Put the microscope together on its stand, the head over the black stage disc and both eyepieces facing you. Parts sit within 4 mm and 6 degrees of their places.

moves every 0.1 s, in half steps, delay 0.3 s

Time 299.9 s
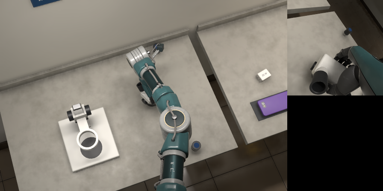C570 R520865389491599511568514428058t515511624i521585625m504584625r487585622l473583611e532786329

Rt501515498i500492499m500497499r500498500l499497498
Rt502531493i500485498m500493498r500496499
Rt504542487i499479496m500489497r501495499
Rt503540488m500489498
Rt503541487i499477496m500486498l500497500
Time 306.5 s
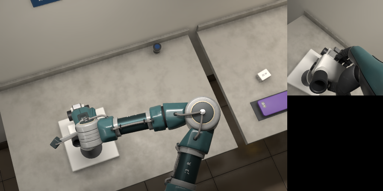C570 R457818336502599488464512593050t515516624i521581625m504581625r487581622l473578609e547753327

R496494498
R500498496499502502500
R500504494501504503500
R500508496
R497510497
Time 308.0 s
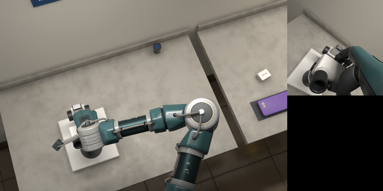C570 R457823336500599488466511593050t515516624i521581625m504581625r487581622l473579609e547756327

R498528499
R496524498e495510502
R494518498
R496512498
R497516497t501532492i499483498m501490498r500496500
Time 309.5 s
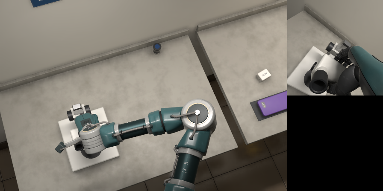C570 R457834336499599488466511593061t515510624i521586626m504586625r487586622l473584609e546763328

Rr500499500
hold
Rt500501500
hold
hold
hold
R496500498
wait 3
R498486499
R499470502
R498452504
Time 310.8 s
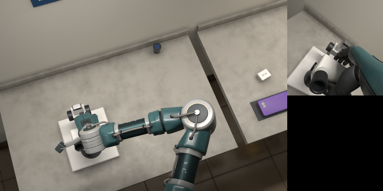C570 R457834336499599488466511593074t515502625i521592626m504591625r487592622l473593607e546763328

R498438504
R498426504e506454491
R499424502e506448490
R498438499e506462491
R499458497
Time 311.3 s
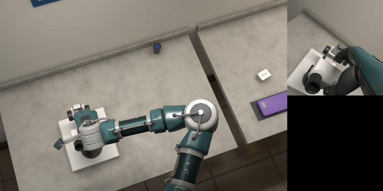C570 R457825337499599488466511593074t515502625i521592626m504591625r487592622l473593607e547758327

R498478499
hold
hold
R497500497
hold
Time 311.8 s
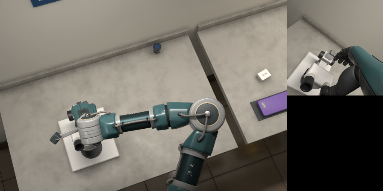C570 R457812338499599488466511593074t515502625i521592626m504591625r487592622l473593607e548749325

hold
Rl500499501
Rt500496500i501504500m500502500r500492499l500498501
Rt500491500i502509500m501507500r501468490l502480503
Rt500487499i502511499m502512500r502451467l506454491
Rt500489498i502508499m502513500r503458450l507447465
Ri501505499r501480458l504467451
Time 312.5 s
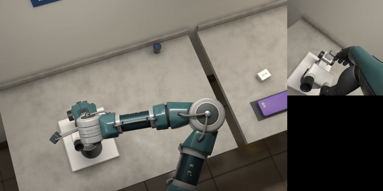C570 R457811338499599488466511593075t515502625i521593626m504592625r487591621l473593608e548749325

Rr501495479l501491461
Rr500500495l499503484
Rr501500498l501500497
Rr500500498l500500498
Rr500500498
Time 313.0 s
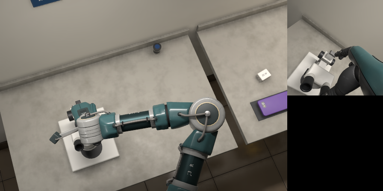C570 R457812338499599488466511593096t515488623i524604625m506606626r489540570l479538565e548749325

Rr500500498 B500498501
Rr500500498 B501493503
B502486505
B503479507
B504473510
B504467512
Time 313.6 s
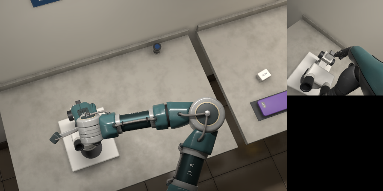C570 R457811338499599488465511593096t515488623i524604625m506606626r490540567l478539560e549749326

B505462514
B506458516
B507454517
B507450519
B508447520
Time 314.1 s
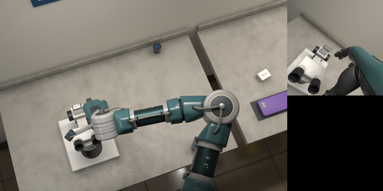C570 R468812340500599488462511592096t515488623i524604625m506606626r490540566l478539560e560749332

B508445521
B508444520
B508443521
B509443521
B509444521
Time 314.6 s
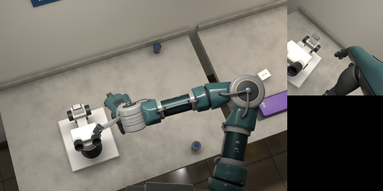C570 R486811346500599488456511589096t515488623i524604625m506606626r490540566l478539560e579749343

B508446520
B507449519
B507452518
B506456517
B506460515
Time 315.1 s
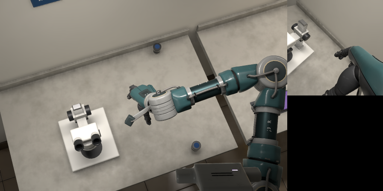C570 R507812353501599488449511585096t515488623i524604625m506606626r490540566l478539560e599749358

B505465513
B504470511
B503476509
B502483507
B502490504
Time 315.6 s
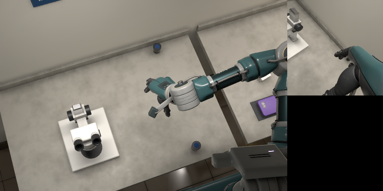C570 R522811360502599488444511582096t515488623i524604625m506606626r490540566l478539560e613749370

hold
hold
hold
hold
hold
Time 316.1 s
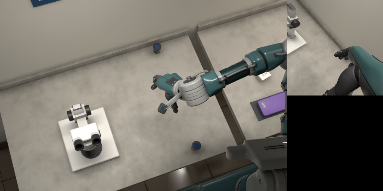C570 R527811362502599488442511581096t515488623i524604625m506606626r490540566l478539560e618749375

hold
hold
hold
hold
hold
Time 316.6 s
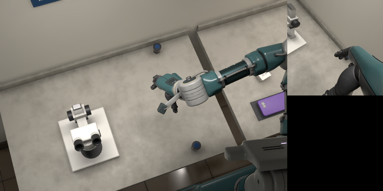C570 R527811362502599488442511581096t515488623i524604625m506606626r490540566l478539560e618749374

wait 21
R502502496t500502501i500499500m500499500
R511514494498500506500t500512502i500494501m500494500
R525530491493500512500t500517502i500489501m500488500
R546550488488502519500i500493499m500489500
R564568485485502526500t500509500m500489500
R575580481483502530500t500502500i500495499m500488500
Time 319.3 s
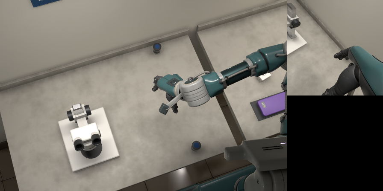C570 R528814362500599487442511581091t515494624i523597627m506603626r490540566l478539560e620750375

R580582479481502531500t500504500i500497500m500495500e641576445
R581584477480502533500i500495500m500495500e640564425
R581584477482502534500t500502500i500497500m500498500
R580584474482502534500t500502500i500496500
R578586473483502532500t500502500i500499500m500498500
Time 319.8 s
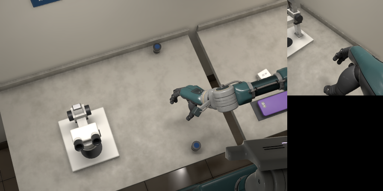C570 R545832357475593473441508581067t515506625i523589626m506587626r490540566l478539560e649769368

R570584472483504532500t501516499i500493500m500492499r500500498l501501498
R561580473483504530500t500501500i500499500m500499500r500500499l501500500
R548568472486502524500
R532556474490500520500r500500501
R520548478491500516500
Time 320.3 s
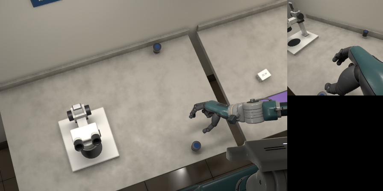C570 R565853350449576460442503581052t515515625i523583626m506581625r490540566l479539559e676780344

R519546480492502514500
R517544479492502514500
R512542477492502514500
R505530483494502510500
hold
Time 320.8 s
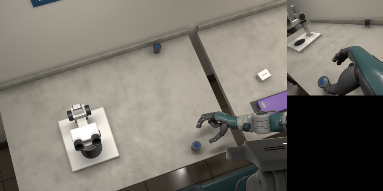C570 R572867345437563455442501582059t515510625i523584626m506584626r490540566l479539560e682790332

R499502497
hold
hold
R493508495
R485524490
R474534483499500502500
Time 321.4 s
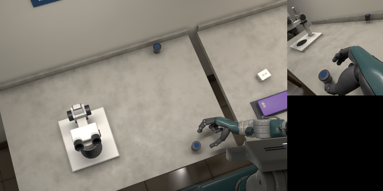C570 R573872342433557453443500582059t515510625i523584626m506584626r490540566l479539560e682797327

R468536478
R468532478
R470526477
R479518483
hold
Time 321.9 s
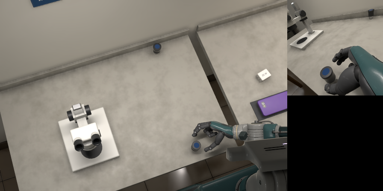C570 R568879339432556453443500582059t515510625i523584626m506584626r490540566l479539560e679804326

hold
Rt500499500m500499500
Rt500503500i500496500m500495500
hold
Ri500496500m500495500
Rt500503500i500495500m501495500
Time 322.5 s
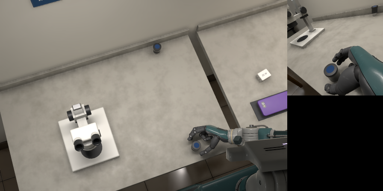C570 R565882337432556453443500582059t515510625i523584626m506584626r490540566l479539560e676810324

Rt500503500i500495500m501495500
Rt500504500i500495500m500495500
Rt500504500i500494500m500494500
Rt500505500i500494500m500494500
Rt500505500i500494500m500494500
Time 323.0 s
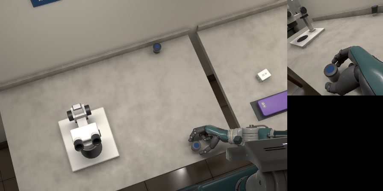C570 R565882337432556453443500582048t515514625i523577626m507576626r490540566l479539560e676810324

Rt500506500i500494500m500494500
Rt500506500i500494500m500494500
Rt500501499i500494499m500499499
Rt500506498i500498499m500497498
Rt501513497i500496498m500495497r500501498l500500498
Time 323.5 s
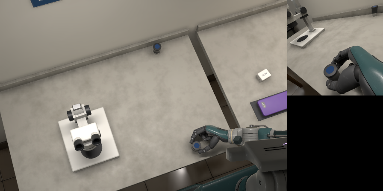C570 R565882337432556453443500582034t515520625i523569626m506568626r490540566l479539560e676810324

R499490497t501519496i499495498m499493497r500500497l500500497
R499476497i499493499m499493498l501500497
R489458495504496502500t501516497i499493499r500500497l501500497
R475446492508494501500r500500497
R467448491510494502500t502515497m500492497l500500498
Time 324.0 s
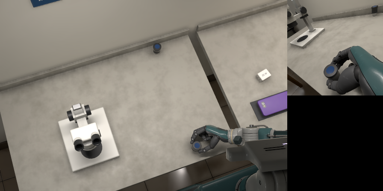C570 R565881336432556453443500582031t515521624i524567625m507567625r490540565l479539558e676809324

R471460491508494501500r500500497l500500498
R481476492506496500500
Rr500501497l500501498
hold
hold
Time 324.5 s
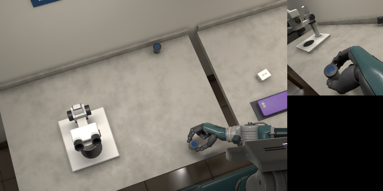C570 R560870335434558453439495579030t515522624i524567626m506567625r490540561l479539555e677806327

R487490495504500502500i499492498r500501498l500501499
R471480491506498500500
R453468483511498500500
R437458479514498502500r499501499l500501499
R424448474516496502500
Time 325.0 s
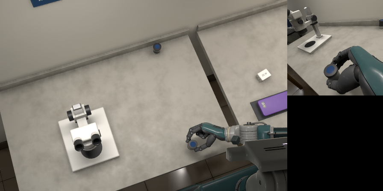C570 R558868335434559454439493579030t515522624i524567626m506567625r490541558l479540552e677807327

R417442471518496503500
R413440469520496504500
R413440469520496504500
R413442469518496503500
R413442469516496502500e414550521
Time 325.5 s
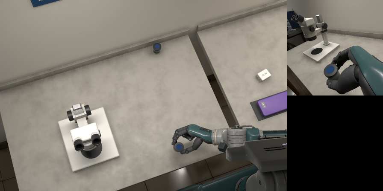C570 R541857330434564460437482575030t515522624i524567626m506567625r490542556l478542551e669817328

R412442466516496502500e404546524
R412442466518496503500e397542521
R412442466518496503500e390538516
R413444469516498504500e386530514
R413444469516496504500e383520513
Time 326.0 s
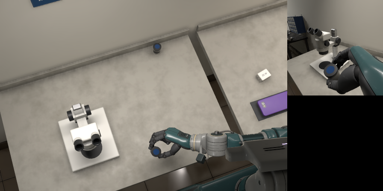C570 R518842323434568468435469569030t515522624i524567626m506567625r490542556l478542551e647831332

R411444468516496504500e381510510
R411446470518496503500
R411448470518496503500
R410450472517496505500
R407452475517496505500e392476501
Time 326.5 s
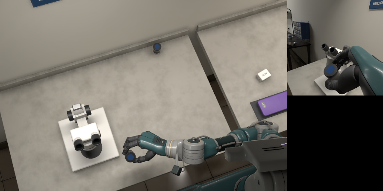C570 R495827315432570476434457561030t515522624i524567626m506567625r490542556l478542551e616838336

R407458479519496506500e398456521
R411464485521496506500e409436543
R426480496519496506500e432434546
R443494507516496504500e456442538
R464508514509498504500e480456533
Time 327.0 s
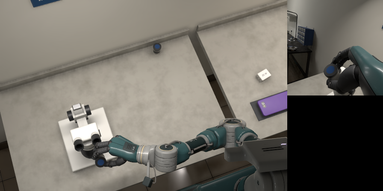C570 R471815310431571485433445550030t515522624i524567626m506566625r490542556l478542551e587833338

R482514517e496468531
R495512511e502482520
R500504504502500501500t500515497m500493499r500501500e503494508
hold
hold
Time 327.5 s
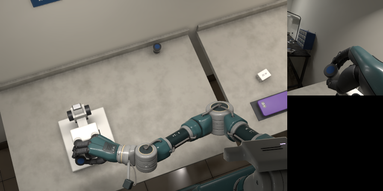C570 R457814312429570492434438542030t515522624i524567626m506566625r490542556l478542551e576819347

R502504505e505494509
R504510512e507488516
R502512516e506484517
R499510513e503486514
R498510510e503492508
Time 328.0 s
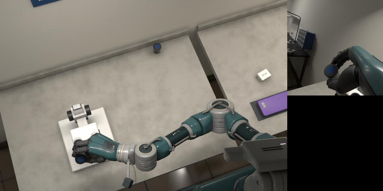C570 R457815313429569492434437542030t515522624i524567626m506567626r490543556l478542551e576818349

R497510507
R498506504
hold
hold
R498504504
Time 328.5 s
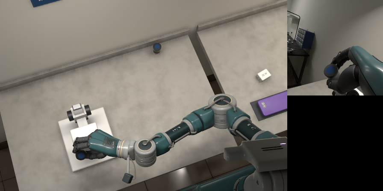C570 R456818317429570492434437542030t515522624i524567626m506566626r490543556l478542551e578816352

R496510509t502515497m500493497
R495514513
R495514511t502512498i499494498m500494498
R498508506501500498500t500504500i500498500m500498500
Rt499500500i500501500m500501501
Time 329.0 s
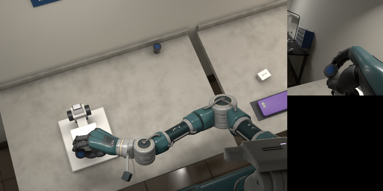C570 R456820318429570492434437542030t515522624i524567626m506566626r490543556l478542551e578816351

R500502500t499499500i500502500m500502500
Rt499499500i500502500m500502500
Rt499498500i500502500m500503500
Rt499495500i500507500m500507500r500499501l500499501
Rt500491499i500511499m500512499r500498504l500500503
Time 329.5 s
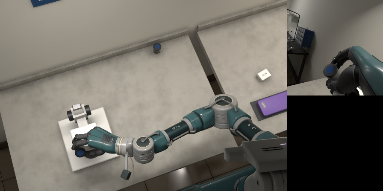C570 R455822320429570492434438541034t515520625i524569626m507568626r490543556l478542551e578816352

Rt500493500i500510500r500499503l500499503
Rt500498500r500499507l501498506
Rt500501500i500502500
Rl500500503
Rr500500502l500500502
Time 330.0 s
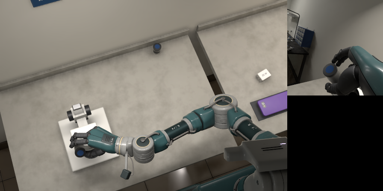C570 R455822320429570492434438541053t515512624i524580625m507580625r490541559l478541554e579816352

Rr500500502
hold
Rl501500501
hold
R503498499
R513488499
R525474502t500497500i500503500m500503500
R540456503t500496500i500504500m500504500e522478526
R549446507500502500500i500503500e528472533
